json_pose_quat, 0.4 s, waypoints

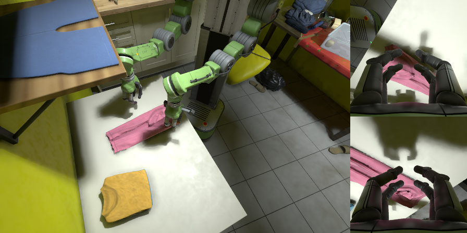R 587 -217 107, 0 0 -100, -100 -10 0, 22, tips 18 -19 146, 18 19 147, -18 19 146, -18 -19 147. L 607 40 106, 0 0 -100, 100 9 0, 27, tips 18 21 147, 18 -22 147, -18 -21 147, -18 21 147. Base. Camera 978 236 792, -49 -25 -84, -49 87 2
{"right": {"position": [0.587, -0.217, 0.107], "rotation": [0.000, -0.741, 0.672, 0.000], "gripper": 0.022, "thumb": [0.018, -0.019, 0.146], "index": [0.018, 0.019, 0.147], "middle": [-0.018, 0.019, 0.146], "ring": [-0.018, -0.019, 0.147]}, "left": {"position": [0.607, 0.040, 0.106], "rotation": [0.000, -0.673, -0.740, 0.000], "gripper": 0.027, "thumb": [0.018, 0.021, 0.147], "index": [0.018, -0.022, 0.147], "middle": [-0.018, -0.021, 0.147], "ring": [-0.018, 0.021, 0.147]}, "base": [0.000, 0.000, 0.000]}

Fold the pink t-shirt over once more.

{"right": {"position": [0.587, -0.216, 0.107], "rotation": [-0.004, -0.741, 0.672, 0.002], "gripper": 0.023, "thumb": [0.018, -0.020, 0.147], "middle": [-0.018, 0.020, 0.147], "ring": [-0.018, -0.020, 0.147]}, "left": {"rotation": [0.002, -0.673, -0.740, 0.005], "gripper": 0.028, "thumb": [0.018, 0.022, 0.147], "ring": [-0.018, 0.023, 0.147]}, "base": [0.081, 0.100, -0.225]}
